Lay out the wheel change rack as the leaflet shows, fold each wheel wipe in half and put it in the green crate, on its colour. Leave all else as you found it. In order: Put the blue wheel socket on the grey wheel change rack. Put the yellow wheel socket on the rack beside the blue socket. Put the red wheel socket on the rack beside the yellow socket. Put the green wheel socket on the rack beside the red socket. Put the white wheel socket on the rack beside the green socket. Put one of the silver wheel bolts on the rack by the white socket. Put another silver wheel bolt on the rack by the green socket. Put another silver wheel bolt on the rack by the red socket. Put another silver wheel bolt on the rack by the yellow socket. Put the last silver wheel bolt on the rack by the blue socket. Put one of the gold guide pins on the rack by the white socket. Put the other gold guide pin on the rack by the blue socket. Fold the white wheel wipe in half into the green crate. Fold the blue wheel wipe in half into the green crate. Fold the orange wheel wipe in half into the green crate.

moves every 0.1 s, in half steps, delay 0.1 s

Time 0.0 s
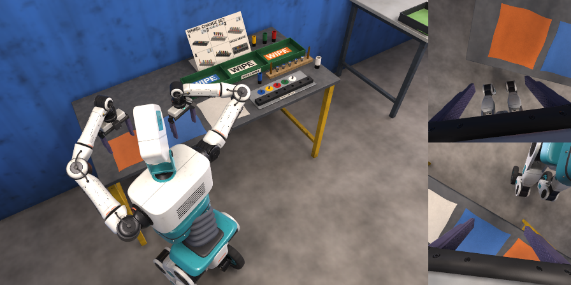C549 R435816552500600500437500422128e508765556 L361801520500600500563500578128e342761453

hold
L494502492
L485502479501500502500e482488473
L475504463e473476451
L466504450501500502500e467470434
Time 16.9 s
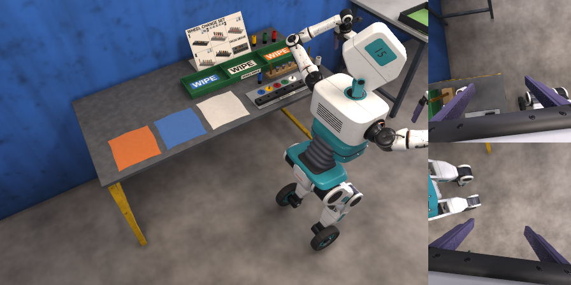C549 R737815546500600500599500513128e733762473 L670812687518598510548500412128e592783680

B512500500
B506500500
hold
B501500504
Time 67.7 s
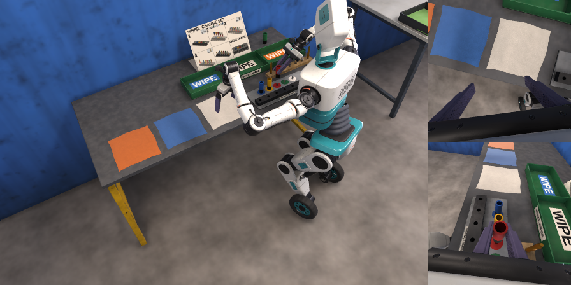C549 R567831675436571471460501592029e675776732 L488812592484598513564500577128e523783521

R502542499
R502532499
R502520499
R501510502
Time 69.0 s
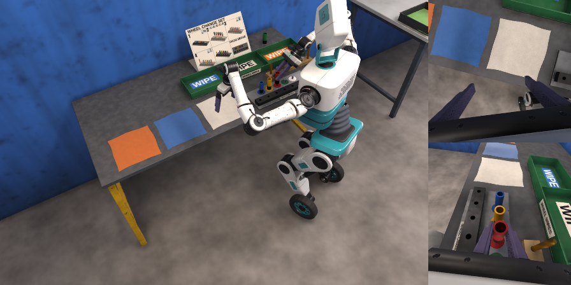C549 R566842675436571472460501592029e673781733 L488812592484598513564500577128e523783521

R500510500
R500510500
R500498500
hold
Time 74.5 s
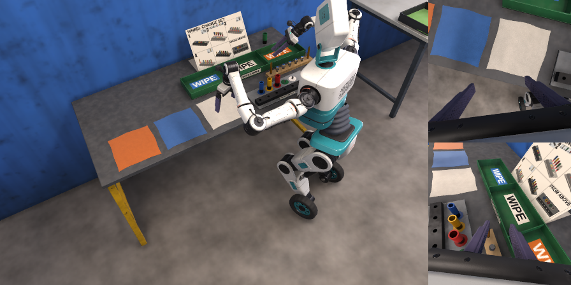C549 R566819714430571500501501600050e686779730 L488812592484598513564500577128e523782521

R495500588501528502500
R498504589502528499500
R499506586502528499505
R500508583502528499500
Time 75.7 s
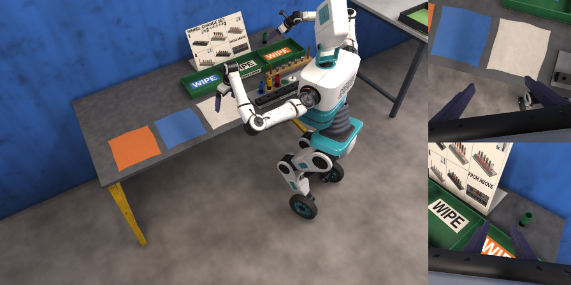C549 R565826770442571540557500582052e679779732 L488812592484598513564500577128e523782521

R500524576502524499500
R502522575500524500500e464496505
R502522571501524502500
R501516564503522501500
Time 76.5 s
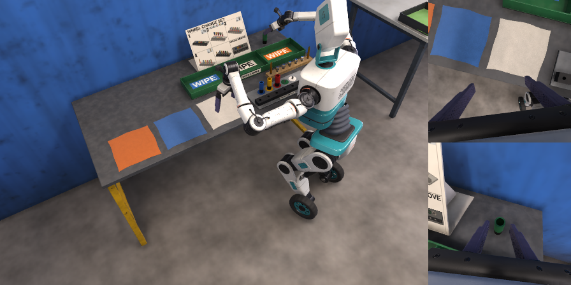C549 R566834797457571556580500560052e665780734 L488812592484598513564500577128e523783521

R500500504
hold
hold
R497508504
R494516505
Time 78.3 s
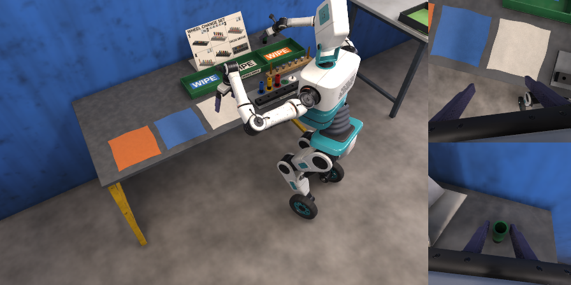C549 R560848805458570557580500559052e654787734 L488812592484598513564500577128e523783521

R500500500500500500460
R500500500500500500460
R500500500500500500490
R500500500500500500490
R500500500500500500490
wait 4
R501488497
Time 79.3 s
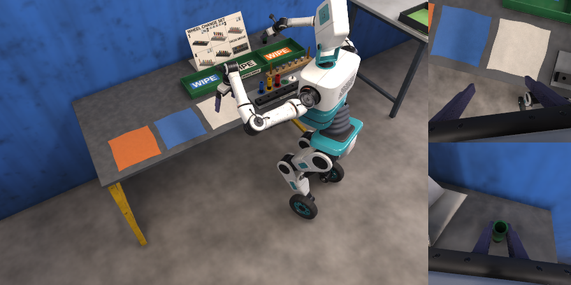C549 R560848805458570557580500559031e655787734 L488812592484598513564500577128e523783521

R502472495e504482498
R503454492e510474497
R505446488
R507436487
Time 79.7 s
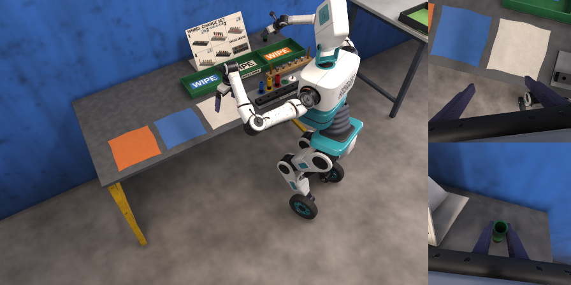C549 R560842804458570557580500560031e656784734 L488812592484598513564500577128e523783521

R505434484498498501500
R506434472500494500500
R509440460500488500500
R509450444500480500500
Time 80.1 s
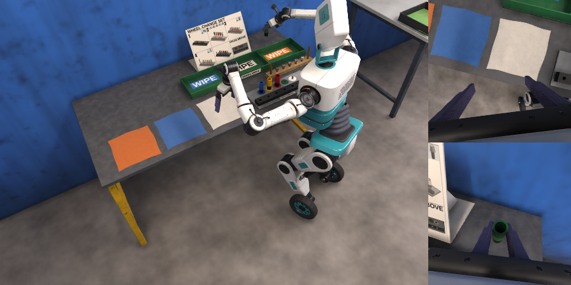C549 R562827799456570556578500562031e660778733 L488812592484598513564500577128e523783521

R509462428500472500500
R506472419500468500500
R507480411497466499500e550498493
R507482411498466501500
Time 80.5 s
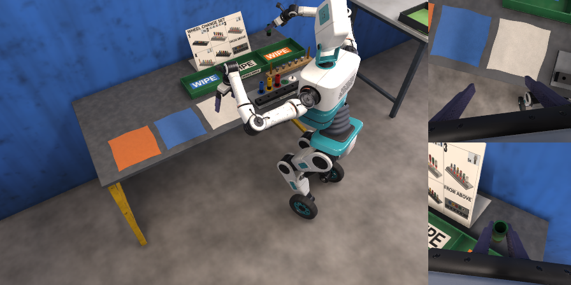C549 R564820782445570545563500577031e672777733 L488812592484598513564500577128e523783521

R507482411500466500500
R508484415500466500500
R508484415497466499500
R509484412497466499500
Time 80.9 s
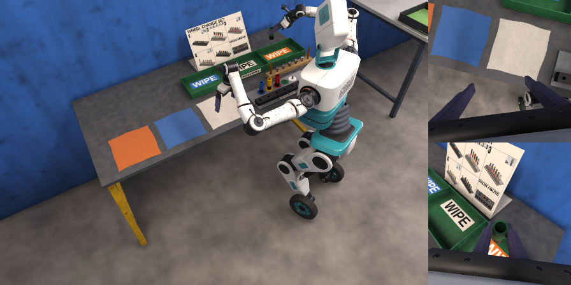C549 R566816763436570530542500591031e682778731 L488812592484598513564500577128e523783521

R509482412500466500500
R513486410500466500500
R515490410498466501500
R513494410498464501500e521502494
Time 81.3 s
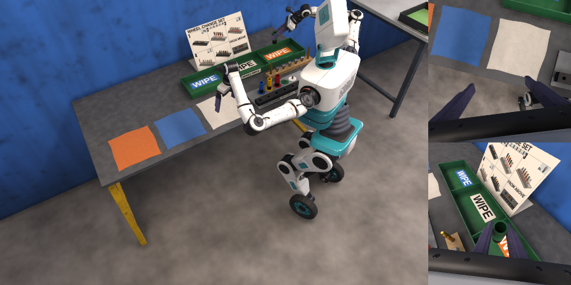C549 R568812744430570513517500598031e688780730 L488812592484598513564500577128e523783521

R512498409499464498500
R514496408500466500500
R514498408498466501500
R514500408497466499500
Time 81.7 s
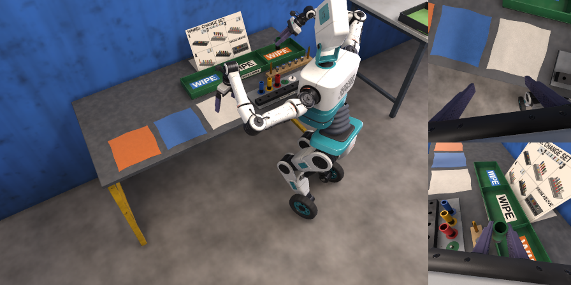C549 R571811724429570494491500600031e692781728 L488812592484598513564500577128e523782521

R516504407499466498500
R516506404500466500500
R517508406498466501500
R518508408498466501500
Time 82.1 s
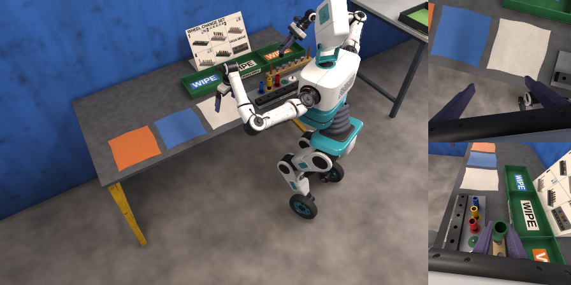C549 R575813702433571476466500594031e693782728 L488812592484598513564500577128e523782521

R519510410500468500500
R517524424500472500500e492496502
R515540441500478500500
R510550466498488501500
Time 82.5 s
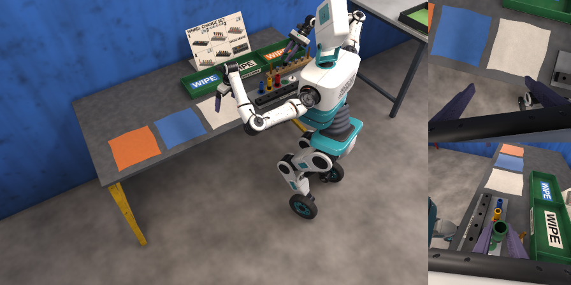C549 R579817684440570461445500584031e691782729 L488812592484598513564500577128e523782521

R503556485497494499500
R502556495
R502554499
R504550503
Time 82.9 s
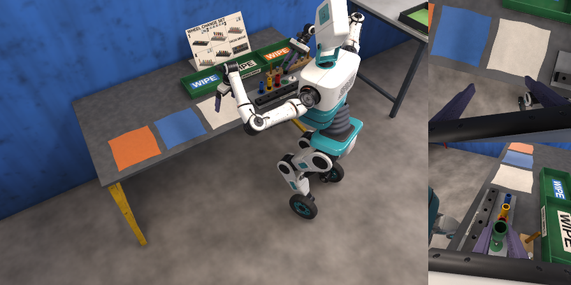C549 R580829681442570458442501581031e691785729 L488812592484598513564500577128e523782521

R502544504
R499532503
R498522501
R500510500
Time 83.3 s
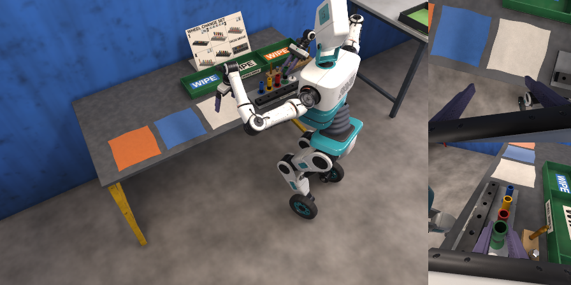C549 R580838681442570458442501581031e691788730 L488812592484598513564500577128e523782521

hold
hold
R501502502
R502506504
R502508504
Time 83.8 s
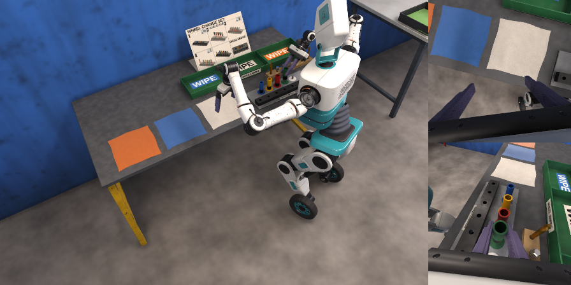C549 R580839681442570458442501581031e691789730 L488812592484598513564500577128e523782521

R501508502
R500508500
R500510500
R500510500
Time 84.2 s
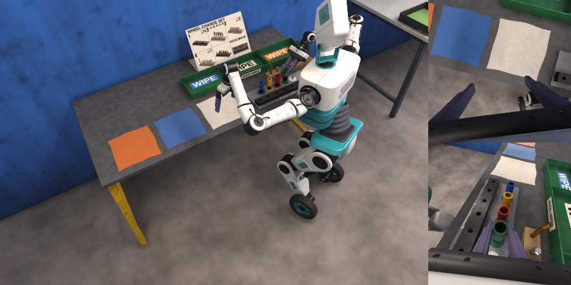C549 R580841682442570458442501581031e692789730 L488812592484598513564500577128e523782521

R500510500
R501510502
R501508502
R500508500
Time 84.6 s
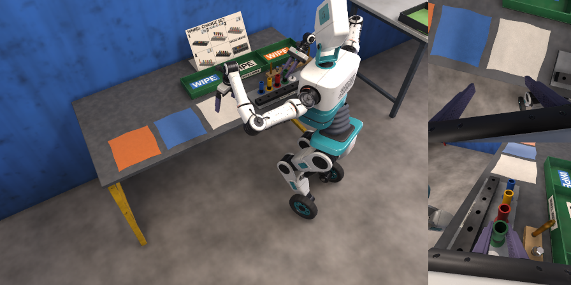C549 R580844682442570458442501581031e691790730 L488812592484598513564500577128e523782521

R500510500
R500508500
R500506500
R500504500
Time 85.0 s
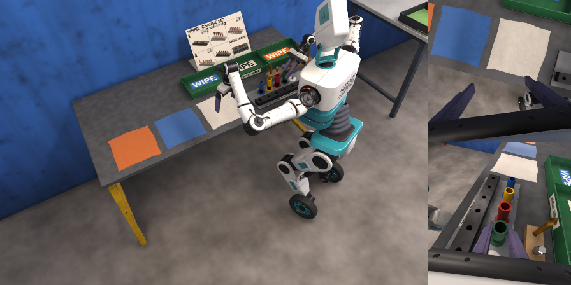C549 R580846682442570458442501581031e691790730 L488812592484598513564500577128e523782521

R501504502
R501504502
R501504502
R501506502
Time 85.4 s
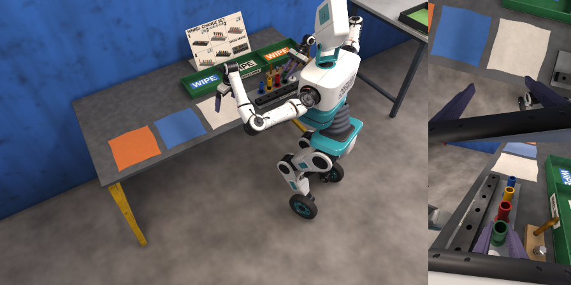C549 R580846682442570458442501581031e691791730 L488812592484598513564500577128e523782521

R501506502502500499500
R500500500500500500500
hold
hold
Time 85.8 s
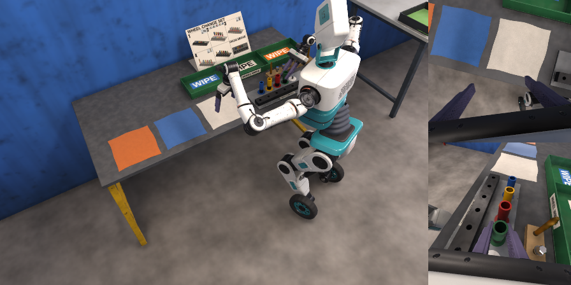C549 R580846682442570458442501581031e692791730 L488812592484598513564500577128e523782521

hold
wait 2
R500500500502500499517
hold
R501500502
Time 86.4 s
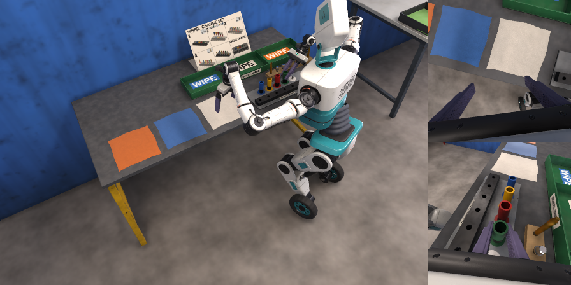C549 R580846682442570459442500581031e691791730 L488812592484598513564500577128e523782521

hold
hold
hold
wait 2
R502488499
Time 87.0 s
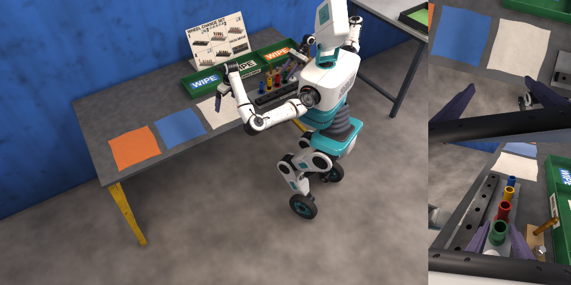C549 R580846682442570459442500581048e691791730 L488812592484598513564500577128e523782521

R504474500
R505462502
R506454504
R508444507
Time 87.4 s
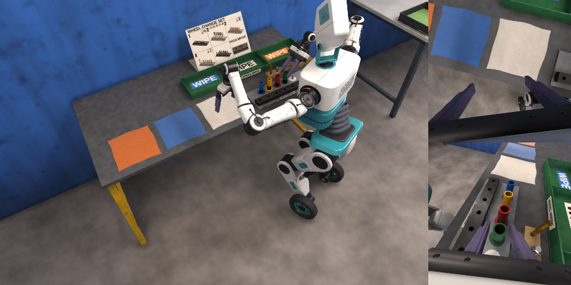C549 R581840682442570459442500581048e693790729 L488812592484598513564500577128e523782521

R512440510
R522442520504502494500
R531448531507502487504
R544464543510502484500
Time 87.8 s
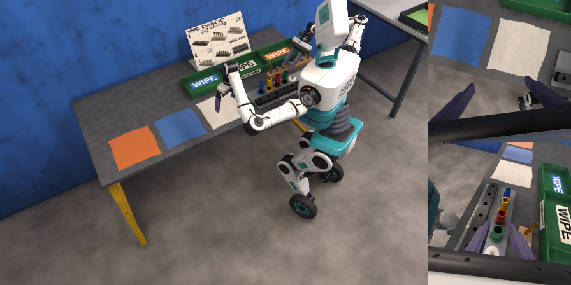C549 R585827686444573461443500582048e696788728 L488812592484598513564500577128e523782521

R556482552513504478503
R559496560516504474500
R559504564517504471500
R559504564517504471500
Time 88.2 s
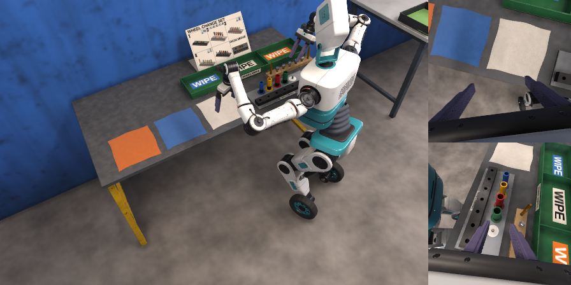C549 R597823698456585470445501584051e699787726 L488812592484598513564500577128e523782521

R561504563517504471500e502488499
R563506562518504473500
R566508563517506471503
R564508564519506470500
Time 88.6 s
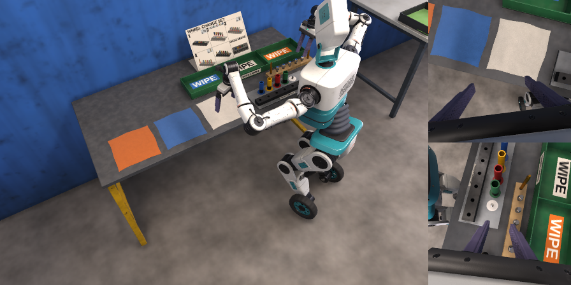C549 R611824712474595483448501585051e700785726 L488812592484598513564500577128e523782521

R561504563519504470504
R557504559516504474500
R550506551513504478500
R540506538512502483500
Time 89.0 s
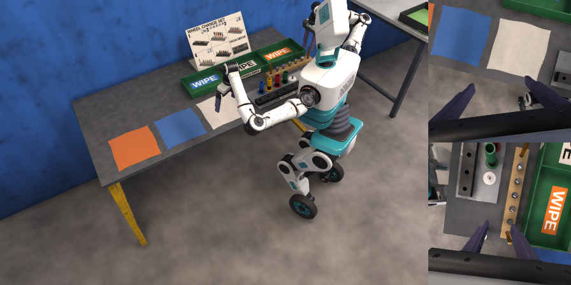C549 R624825725492600495452501587055e699785726 L488812592484598513564500577128e523782521

R526502525507502487500
R513500513505502493500
hold
hold
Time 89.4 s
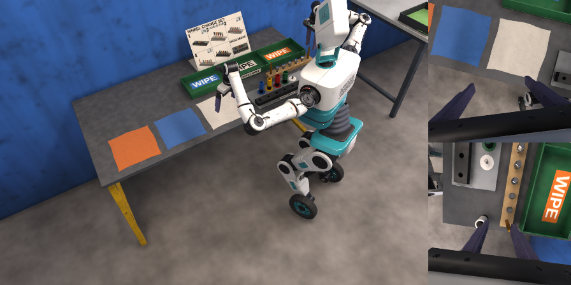C549 R629825729500600500453500588055e699785726 L488812592484598513564500577128e523782521

B499500500
B490500500
B475500500
B463500500
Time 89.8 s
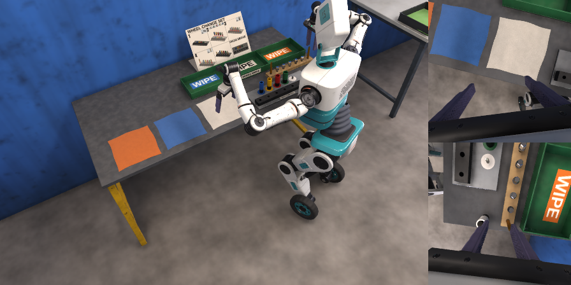C549 R631826728500600500453500588055e700785725 L490813590484598513564500577128e524782520

R504498498 B461500500
B469500500
B486500500
hold
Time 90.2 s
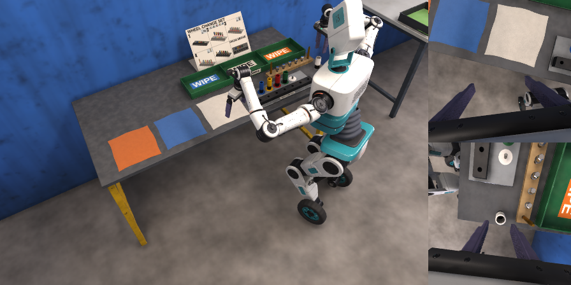C549 R643825718500600500453500588055e712785715 L502812580484598513564500577128e536782510

hold
hold
hold
hold
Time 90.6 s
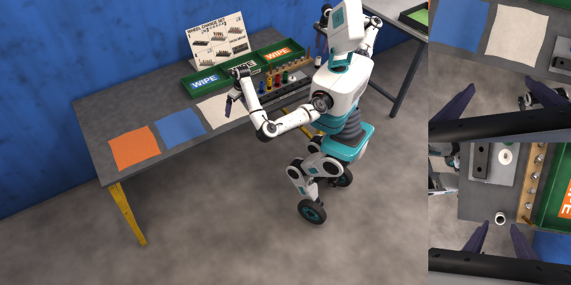C549 R642825718500600500453500588055e712785715 L502812580484598513564500577128e536782510

hold
R500510500
R500520500
R498530501
R497538499
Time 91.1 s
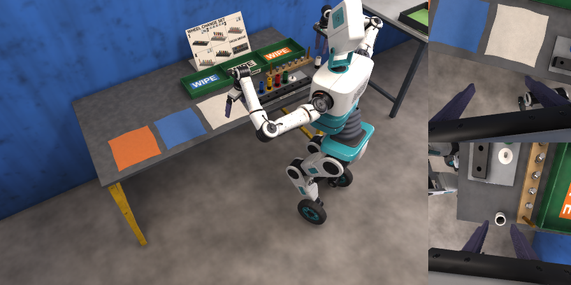C549 R642828719500600500453500588055e713786715 L502812580484598513564500577128e536782510

R499544498
R500548500
R501548502
R500548500
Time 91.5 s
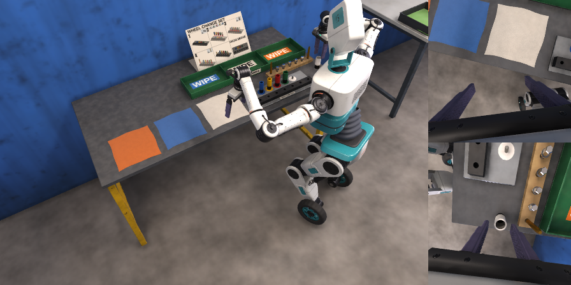C549 R642837718500600500453500588055e715788714 L502812580484598513564500577128e536782510

R500544500
R500538500
R500528500
R500518500
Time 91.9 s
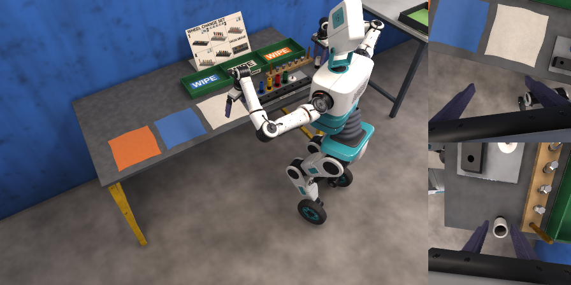C549 R642847719500600500453500588055e716790713 L502812580484598513564500577128e536782510

R500508500
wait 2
R500500500500500500460
R500500500500500500460
R500500500500500500460
hold
